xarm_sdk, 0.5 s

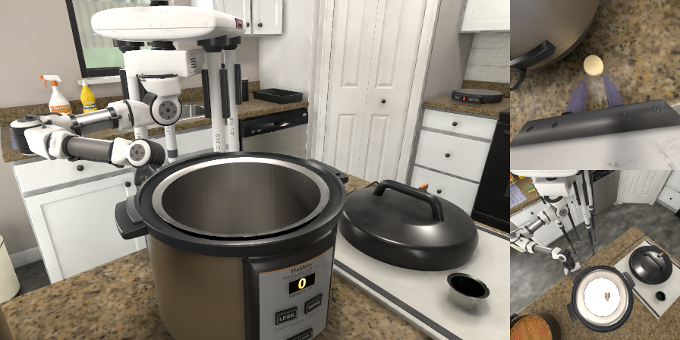R 704 185 18, 47 33 -82, 56 -83 -1, 32. Camera 1226 447 436, -91 -13 -38, -14 99 -1
arm.set_servo_cartesian([703.6, 184.9, 17.5, -179.5, -35.1, 34.0])
arm.set_gripper_position(247)

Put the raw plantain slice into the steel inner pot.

arm.set_servo_cartesian([723.1, 187.2, 22.3, -179.6, -36.7, 47.5])
arm.set_gripper_position(433)
